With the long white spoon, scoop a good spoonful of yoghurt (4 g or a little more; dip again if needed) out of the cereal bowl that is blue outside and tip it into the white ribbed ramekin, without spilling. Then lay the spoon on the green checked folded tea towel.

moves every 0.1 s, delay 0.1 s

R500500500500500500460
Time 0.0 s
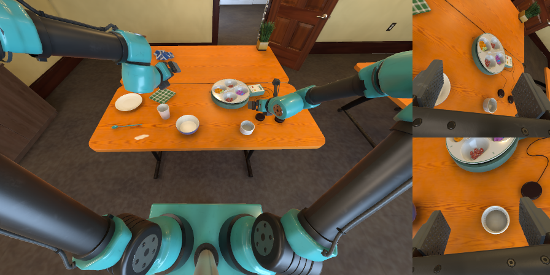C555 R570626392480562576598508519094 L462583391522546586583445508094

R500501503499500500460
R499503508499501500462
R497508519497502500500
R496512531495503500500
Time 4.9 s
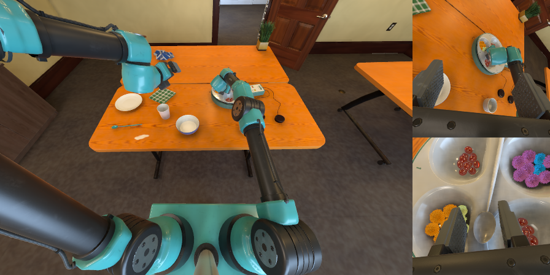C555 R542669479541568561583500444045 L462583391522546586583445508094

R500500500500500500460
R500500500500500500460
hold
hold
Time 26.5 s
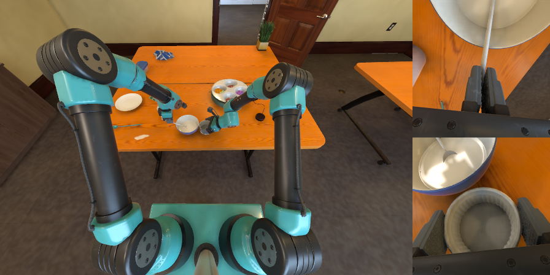C555 R499679398422558526532500595089 L446662394497600500513500401006

L500476500
L500472500
L500476500
L500485500
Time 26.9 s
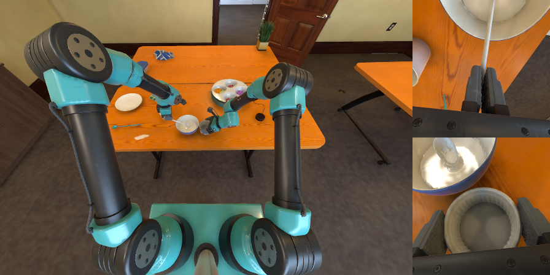C555 R499679398422558526532500595089 L446654394497600500513500401006

hold
L500500500
hold
hold
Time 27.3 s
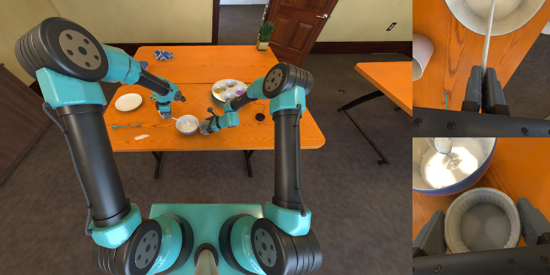C555 R499679398422558526532500595089 L446650394497600500513500401006

hold
hold
hold
hold
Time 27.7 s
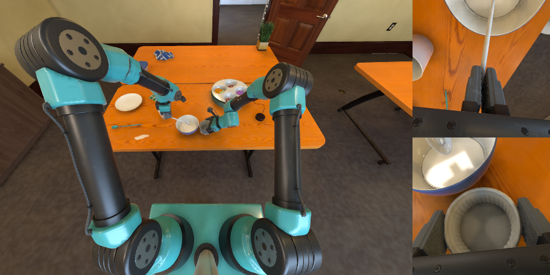C555 R499679398422558526532500595089 L446650394497600500513500401006

hold
hold
L499505500
L499512500500500499500
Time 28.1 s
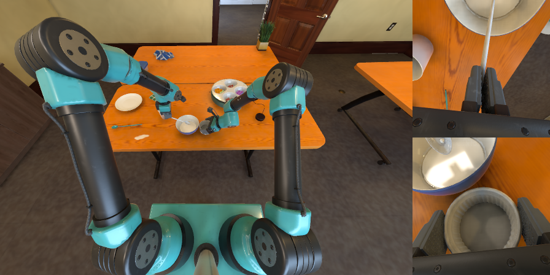C555 R499679398422558526531500595089 L446650394497600500513500401006

L499520500500499497500
L500524500501499496500
L503522500501500496500
L506517501501500496500
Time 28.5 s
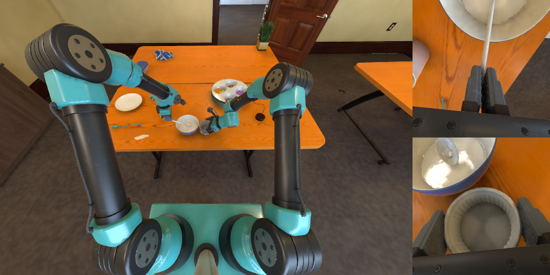C555 R499679398422558526531500595089 L446658394501600500514500401006

L506512501500500496500
L504507501500500497500
L502504500
hold
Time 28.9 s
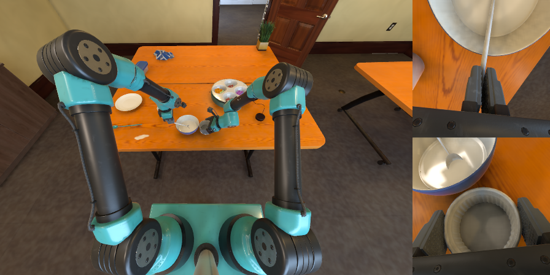C555 R499679398422558526532500595089 L448663395506600501514500401006

hold
hold
L500488500
L500478500
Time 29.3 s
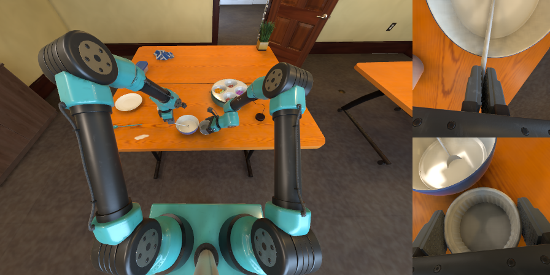C555 R499679398422558526531500595089 L448664395506600501514500401006

L501483500
hold
L500500500
hold
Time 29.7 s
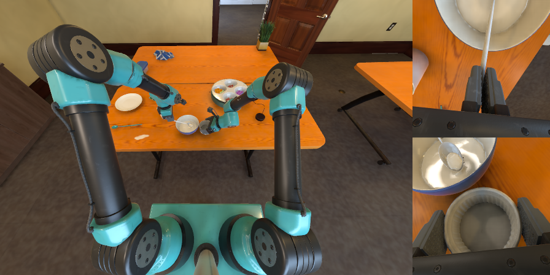C555 R499679398422558526531500595089 L449658395506600501514500401006

hold
hold
hold
hold
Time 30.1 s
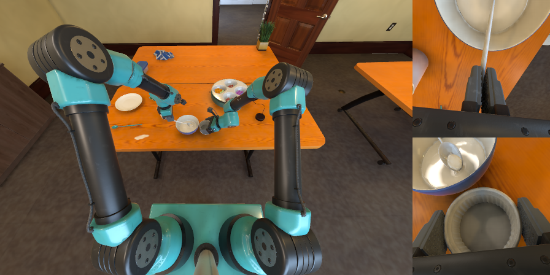C555 R499679398422558526532500595089 L449658395506600501514500401006

L499500500500500499500
L499500500501500497500
L499501500501500494500
L499502500501500492500
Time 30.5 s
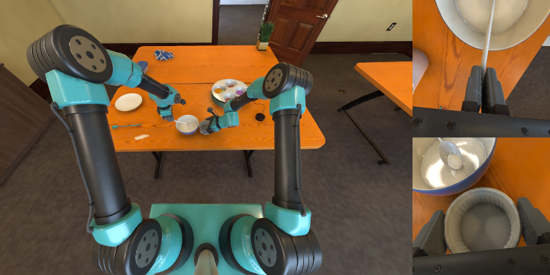C555 R499679398422558526531500595089 L448658395508600501514500401006

L498503500502500489500
L499503499502500488500
L501502500501500488500
L503502500501500489500
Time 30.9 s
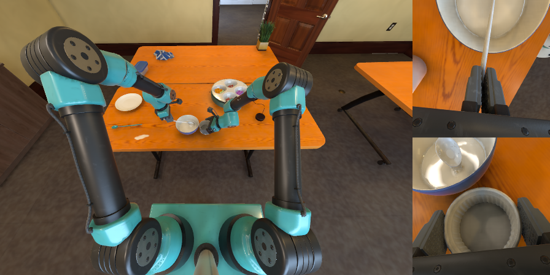C555 R499679398422558526531500595089 L448659394523597504514501401006

L505503499501500491500
L506502499501500492500
L508501500501500493500
L509501500501500493500
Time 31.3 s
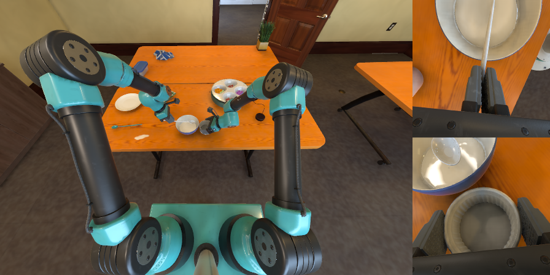C555 R499679398422558526531500595089 L450660394536593505514500401006

L510501500500500495500
L510501500500500497500
L511501500
L512500500
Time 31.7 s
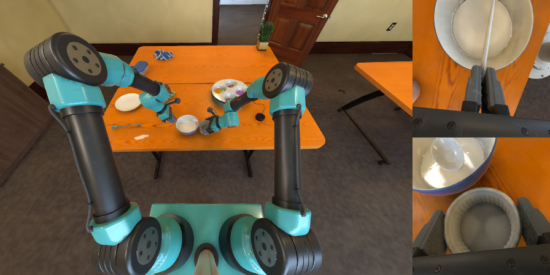C555 R499679398422558526531500595089 L454660394543590506514500401006

L513500500
L513500500
L512500500
L512500500
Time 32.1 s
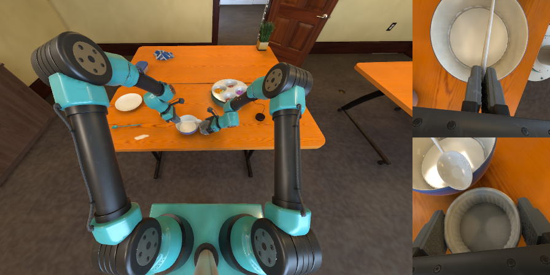C555 R499679398422558526531500595089 L459661394543590506513500401006

L512501500
L511501500
L510502500
L508502500
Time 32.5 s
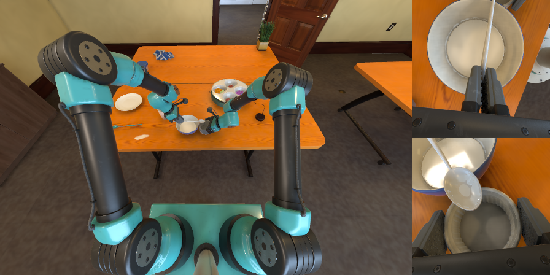C555 R499679398422558526531500595089 L464661394543590506514500401006

L505501500
L503500500
hold
hold
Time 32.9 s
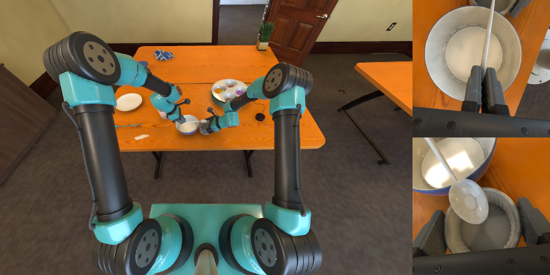C555 R499679398422558526531500595089 L467661394543590506514500401006

L500500500
hold
L499500500
L495498500500500501500
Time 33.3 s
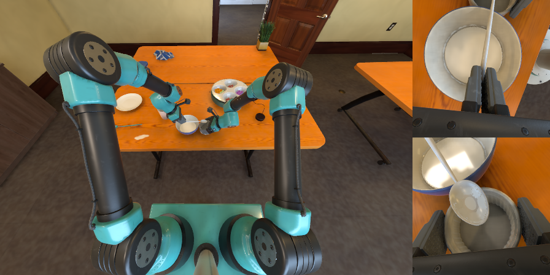C555 R499679398422558526531500595089 L467661394543590506514500401006

L490494501500500503500
L481489502499500507500
L474487502498500510500
L471488501498500512500
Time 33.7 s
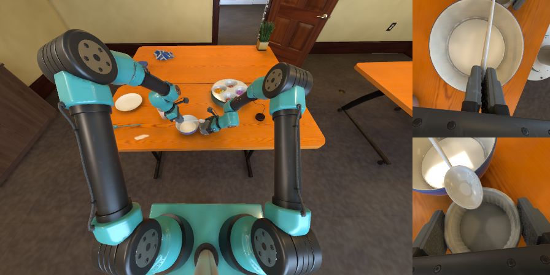C555 R499679398422558526531500595089 L462659395539592505514500401006

L472492500498500515500
L476499499498501517500
L480504499498501517500
L487509499498500513500
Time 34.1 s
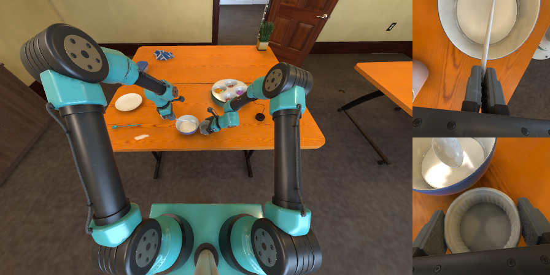C555 R499679398422558526531500595089 L450655395519598502513500401006

L494512499499500509500
L500514499500500504500
L504515500
L504511501500500499500
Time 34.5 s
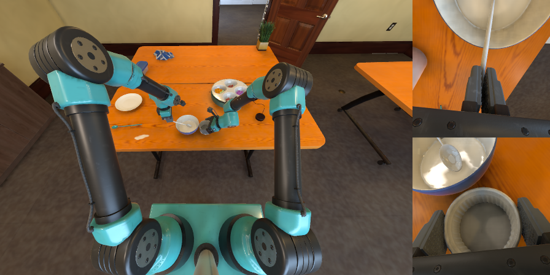C555 R499679398422558526531500595089 L447660394505600501513500401006

L503507500
hold
hold
hold
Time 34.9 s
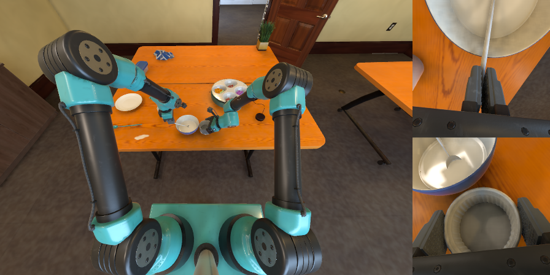C555 R499679398422558526531500595089 L449664395506600501513500401006

L498500500502500491500
L495501499503500483500
L493501499502499480500
L496502500502500480500
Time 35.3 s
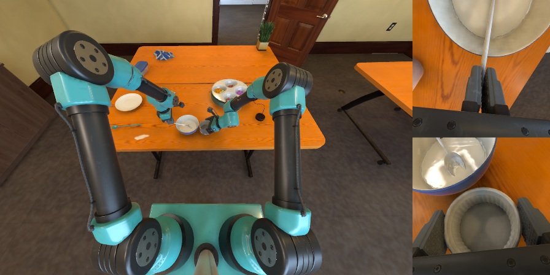C555 R499679398422558526532500595089 L447664394518598503513501401006

L498502500503500480500
L499503500503500480500
L500503501502500482500
L502502501501500486500
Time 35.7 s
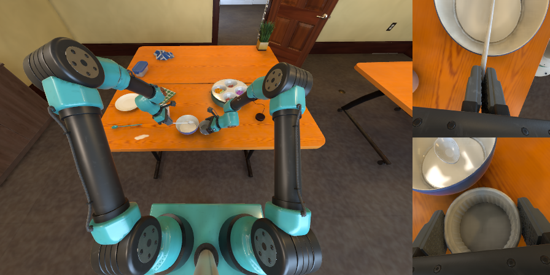C555 R499679398422558526531500595089 L446665394545589507513501401006

L502501500501500491500
L500500500
hold
hold
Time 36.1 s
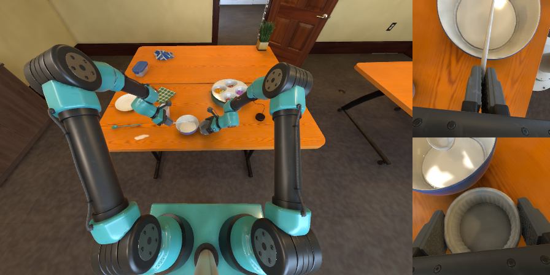C555 R499679398422558526531500595089 L447666394557582508513500401006

L499499500499500504500
L498497499499500507500
L497493499498500512500
L496491499498500517500
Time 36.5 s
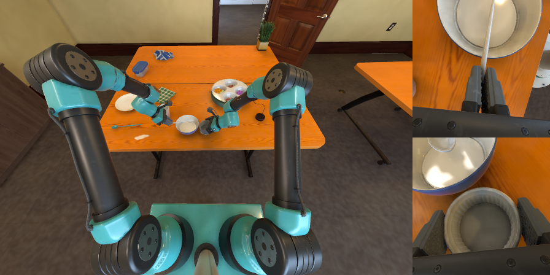C555 R499679398422558526531500595089 L446665394553584507513500401006

L498490500498500519500
L499490500497500519500
L500490501497500520500
L502492501498500519500
